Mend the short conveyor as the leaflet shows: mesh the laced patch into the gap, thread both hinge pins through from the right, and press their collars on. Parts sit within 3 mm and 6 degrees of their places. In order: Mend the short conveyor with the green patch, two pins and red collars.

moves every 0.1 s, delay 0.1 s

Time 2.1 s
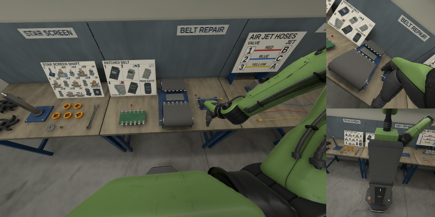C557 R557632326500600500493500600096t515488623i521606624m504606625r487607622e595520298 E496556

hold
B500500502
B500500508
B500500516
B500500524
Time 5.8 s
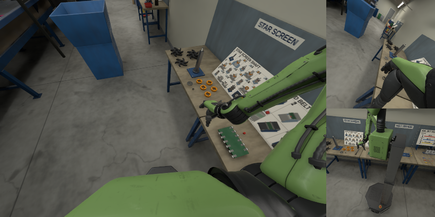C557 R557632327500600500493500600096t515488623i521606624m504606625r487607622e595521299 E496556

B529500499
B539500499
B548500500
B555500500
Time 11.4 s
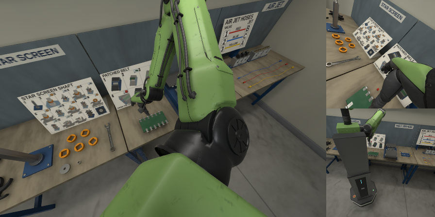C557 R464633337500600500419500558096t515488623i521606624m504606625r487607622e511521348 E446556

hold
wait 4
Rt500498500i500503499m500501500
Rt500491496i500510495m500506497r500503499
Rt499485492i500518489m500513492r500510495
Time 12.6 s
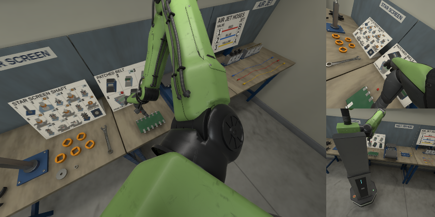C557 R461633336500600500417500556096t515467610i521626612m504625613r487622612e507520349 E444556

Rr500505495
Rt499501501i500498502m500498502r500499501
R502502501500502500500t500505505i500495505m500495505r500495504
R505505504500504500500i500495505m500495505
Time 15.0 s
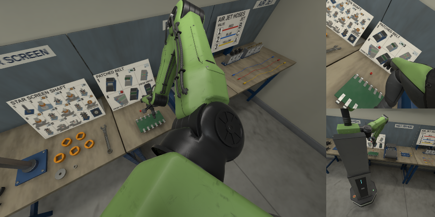C557 R476647346497600497444501583096t515473614i521621615m504622615r487622612e517535354 E444556

R500528500e488523500
R500526500e492523500
R500523499e499522500
R501522499e500522500
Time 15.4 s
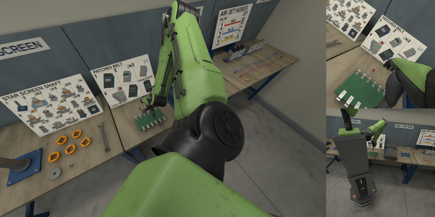C557 R476648346498600496444502583096t515473614i521621615m504622615r487622612e514537354 E444556

R501523500e499522500
R500523500e500522500
R500523500e500522500
R500522499e500522500
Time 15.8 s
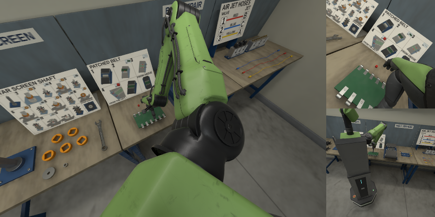C557 R476648346498600496444502583096t515473614i521621615m504622615r487622612e514535354 E444556

R501521499e503522500
R501517500e511521500
R500510500e509514500
hold
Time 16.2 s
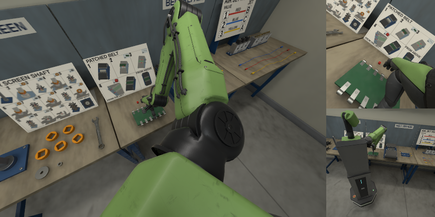C557 R476647346498600497444502583096t515473614i521621615m504622615r487622612e516535354 E444556

R500500500
hold
hold
hold
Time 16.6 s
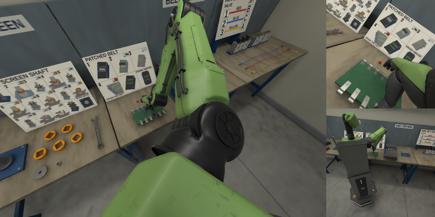C557 R476647346497600496444501583096t515473614i521621615m504622615r487622612e517535354 E444556

R500503500e499504500
R499510500e499510500
R500516500e499516500
R500516500e500516500
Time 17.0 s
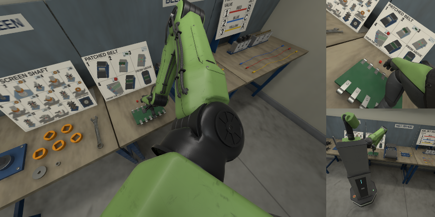C557 R476647346497600497444501583096t515473614i521621615m504622615r487622612e517535354 E444556

R500509500
hold
hold
hold
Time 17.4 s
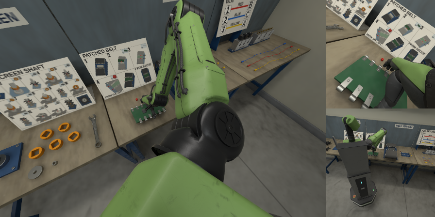C557 R476647346497600496444501583096t515473614i521621615m504622615r487622612e517535354 E444556

hold
Rt503498501i501494505r499494506
Rt505506505i501486506r499483506
Rt506517509i500483506r500483506
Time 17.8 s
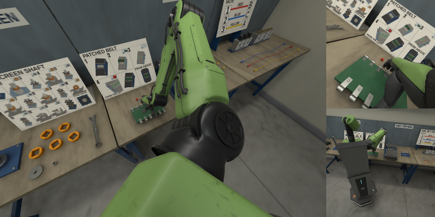C557 R476647346497600496444501583096t517472615i522618617m504622615r487618615e517535354 E444556

Rt500518507i500483505r501483505
Rt498516505i500485504r501485503
Rt501511501i500485503
Rt505510501i500484503r500483501
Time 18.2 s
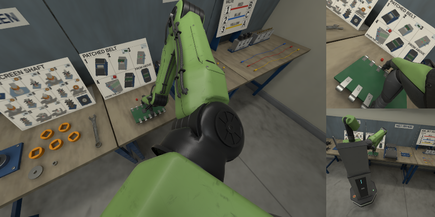C557 R476647346497600497444501583096t518485621i521603623m504622615r487600621e517535354 E444556

Rt506512501r500483501
Rt504513502r501483500
Rt497511503r501483500
Rt491510503r502483500
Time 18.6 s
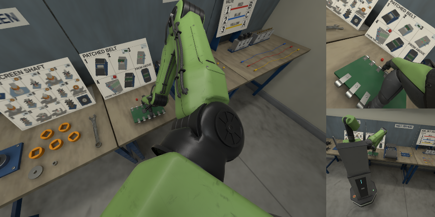C557 R476647346497600496444501583096t528485620i521601623m504622615r487594621e517535354 E444556

hold
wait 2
R501501499
hold
R501501499500500500500
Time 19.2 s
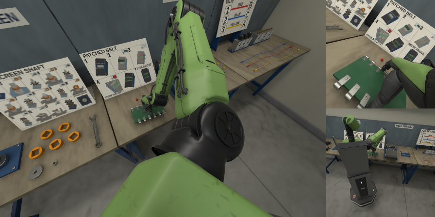C557 R476647346497600497444501583096t526482620i521599624m504622615r487593622e517535354 E444556

hold
hold
R501499499
R501493499e500494500
R500487499e497487500
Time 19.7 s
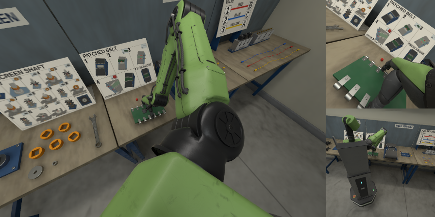C557 R476647346497600497444501583096t525482620i521599624m504622615r487593622e518536354 E444556

R499486500e497486500
R500491500
hold
hold
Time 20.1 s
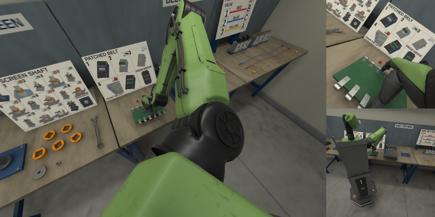C557 R476646346497600497444501583096t525482620i521599624m504622615r487593622e518535354 E444556

hold
R499500499
hold
R500496499e497496500
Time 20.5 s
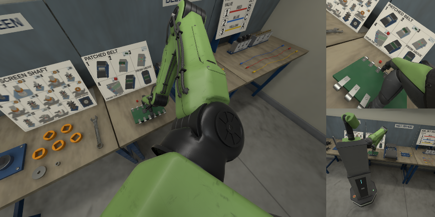C557 R476647346497600497444501583096t525482620i521599624m504622615r487593622e518535354 E444556

R500489500e499489500
R500481500e501482500
R500475499e506479500
R500471499e511477500
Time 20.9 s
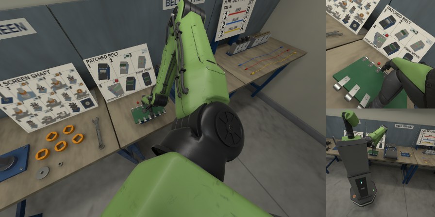C557 R476647346497600497444501583096t525482620i521599624m504622615r487593622e518537354 E444556

R500472500e509478500
R500476500e502478500
R500476499e500478500
R499476499e500478500
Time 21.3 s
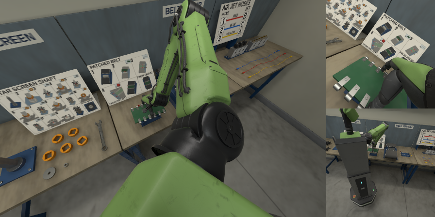C557 R476646346496600497444500583096t525482620i521599624m504622615r487593622e520537354 E444556

R500480500e493478500
R500488500e488483500
hold
hold
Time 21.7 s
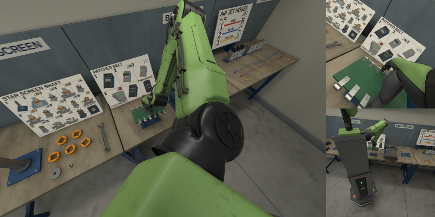C557 R476647346497600497444501583096t525482620i521599624m504622615r487593622e518536354 E444556

hold
hold
hold
R499495505501499501500
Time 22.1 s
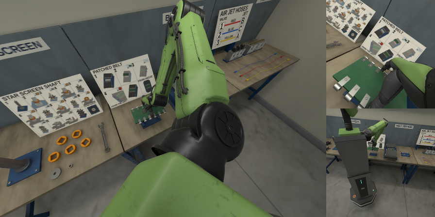C557 R476647346497600497444501583096t525482620i521599624m504622615r487593622e517535354 E444556

R498492512502499502500
R498491520502499503500
R497491525502498504500
R497493528502497503500
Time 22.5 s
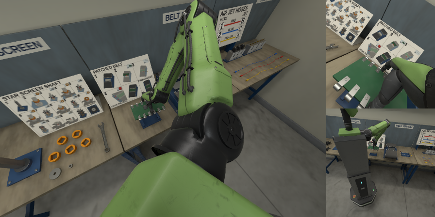C557 R475644353493600499443497582096t525482620i521599624m504622615r487593622e526536353 E444556

R497496529502497502500e523505497
R497497530502498502500
R498497531502498502500
R500498531501497502500
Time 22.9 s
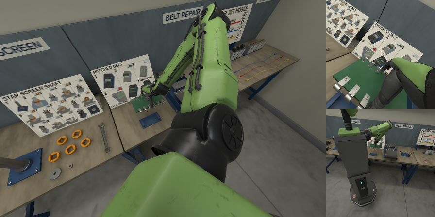C557 R474643366490599502439492579096t525482620i521599624m504622615r487593622e537538352 E444556

R502498532501497501500
R505499532501497501500
R507499531500498501500
R509500530499498500500
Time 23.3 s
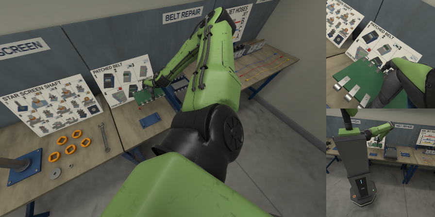C557 R475643380488599502436491576096t525482620i521599624m504622615r487593622e542539351 E444556

R512499530499498500500
R514500528500498500500
R516500527500498499500
R518499525499498499500
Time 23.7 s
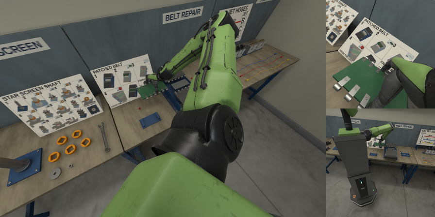C557 R482643394489599500433492574096t525482620i521599624m504622615r487593622e545542350 E444556

R519498524
R520498522499499499500
R522498521
R524499520499500499500
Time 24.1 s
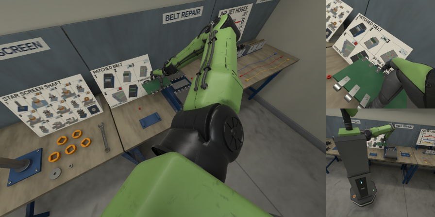C557 R491643404490599498431494572096t525482620i521599624m504622615r487593622e548544350 E444556

R525499518499500499500
R526500516499500499500
R528500515499501498500
R529500514
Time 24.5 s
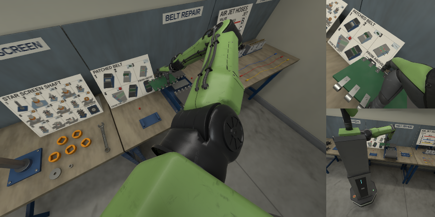C557 R501643410491600497431496573096t525482620i521599624m504622615r487593622e550546349 E444556

R528499513500501499500
R528499511500502499500
R528500509
R529501507500502499500
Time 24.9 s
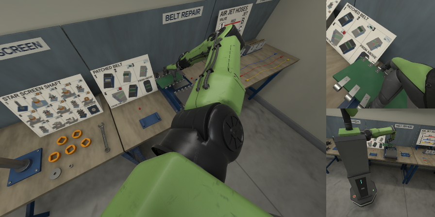C557 R514643416492600496433497574096t524482620i521599624m504622615r487593622e553549348 E444556

R529502506500503499500
R529504504500503499500
R527505502501503499500
R523505501501503499500
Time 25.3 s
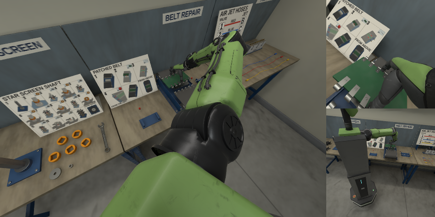C557 R527645418493600496436498576096t524482620i521599624m504622615r487593622e557552346 E444556

R518504500500503499500
R513504499500502499500
R508502499
R504500499
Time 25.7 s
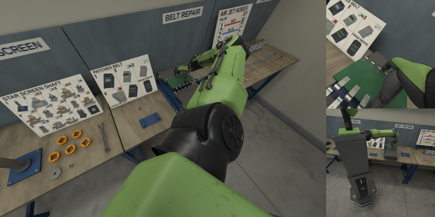C557 R534647418494600497438498579096t524482620i521599624m504622615r487593622e560555344 E444556

hold
R500499500
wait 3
R500500499
hold
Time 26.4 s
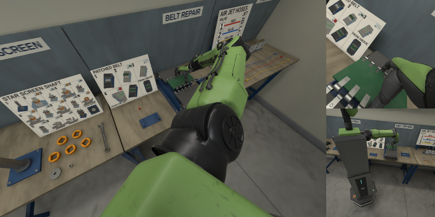C557 R535648418494600497438498579096t524482620i521599624m504622615r487593622e561556344 E444556

R500500498500500501500
R499501498
hold
hold
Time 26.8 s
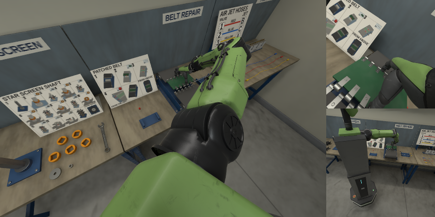C557 R535648417493600497438498579096t524482620i521599624m504622615r487593622e561556344 E444556

hold
R500501500e499503500
R500506500e499508500
R500511500e499512500
R500511500e499512500
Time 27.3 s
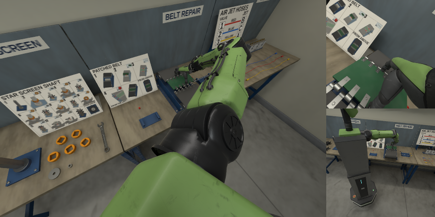C557 R535648417493600497438498579096t524482620i521599624m504622615r487593622e561556344 E444556

R500506500
hold
Rt493521504r500498500
Rt491524505r500497500
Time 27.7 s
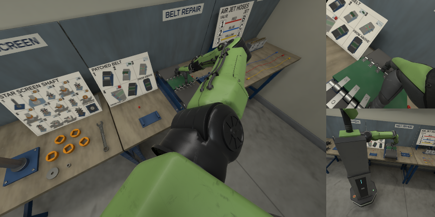C557 R535648417493600498438497579096t525482620i521599624m504622615r488593621e561556344 E444556

Rt489527505r500496501
R499500501499500500500t494511503r500494500
R500499501t499504501i500492501r500495500
Rt500505502
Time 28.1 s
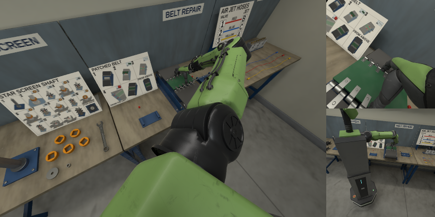C557 R535648417493600497439498579096t521483621i522600624m504622615r487596621e561556344 E444556

R500499500t500506502r500496500
R499499499
Ri500494501r500497501
hold
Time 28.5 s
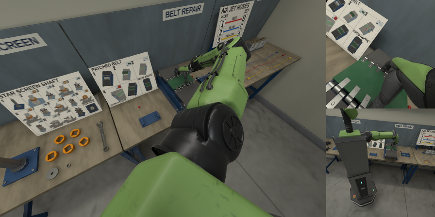C557 R534648417493600497438498579096t522482621i521600623m504622615r487596621e561556344 E444556

hold
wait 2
R500499499499501501500
hold
R500499498498501500500
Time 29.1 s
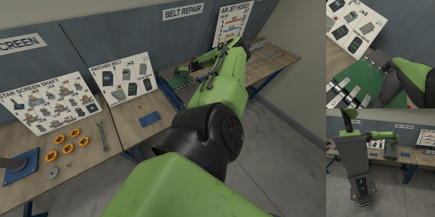C557 R534648417492600497439498579096t522482621i521600623m504622615r487596621e561556344 E444556

hold
R500499498498502500500
R500499498498502500500
Ri500496501
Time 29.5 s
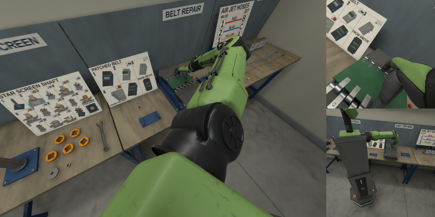C557 R534648417492600495440499580096t522483621i521601623m504622615r487597621e561556344 E444556

R501500499
Ri500495501r500496501
hold
Rt499500500i500500501r500499500
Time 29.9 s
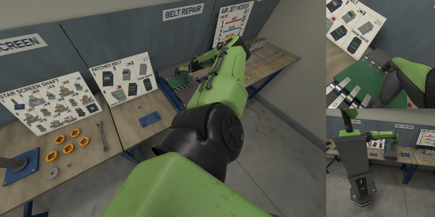C557 R535648417492600495441500580096t521483621i521602623m504622615r487598621e561556344 E444556

Rt499496499i500499500
Ri500499500r500499500
R500501500t500496498
Rt500495498r500499500
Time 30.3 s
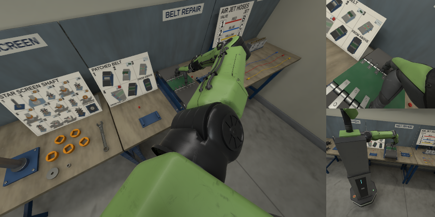C557 R535648417492600494441500580096t520479620i521601623m504622615r487598621e560556344 E444556

Rt500495498
Rr500499500
Rt499496498
hold
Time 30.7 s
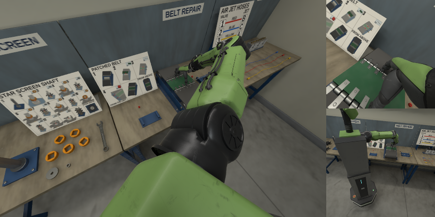C557 R535647417492600494441500580096t521477619i521601623m504622615r488599620e560555344 E444556

Rt499496498
Rt500496498
Rt500496498
hold
R500500499
R500495499e500494500
R500487499e500486500
R499479499t499497498e499480501
